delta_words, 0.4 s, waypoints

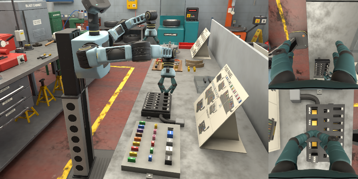R 185 508 1130, -8 91 -41, -98 0 18, 0, tips 19 -4 130, 19 5 131, -19 27 131, -19 -27 131. L 116 345 1554, 0 100 0, 98 0 -19, 112, tips 19 66 131, 19 -66 131, -19 -66 131, -19 66 131. Base. Camera 1473, 0 40 92, 100 1 0

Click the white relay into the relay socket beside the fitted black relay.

R left 19 down 3 near 161 tipaway 0t500525484i500461466m500500500r500499500 L right 0 tipaway 0 B500500500
